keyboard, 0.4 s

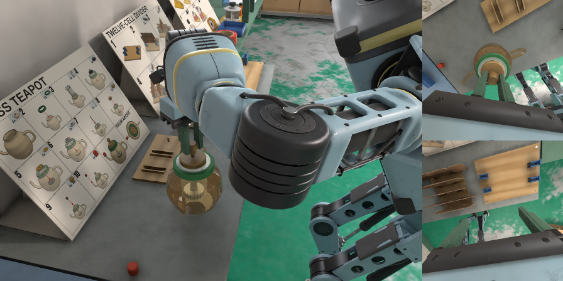R 118 336 1176, 0 100 0, 23 0 97, 110. L -41 444 608, 0 100 0, 78 0 63, 23. Base. Camera 1409, 0 58 82, 100 0 0

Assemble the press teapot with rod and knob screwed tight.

L> a1 r1 q22 z12
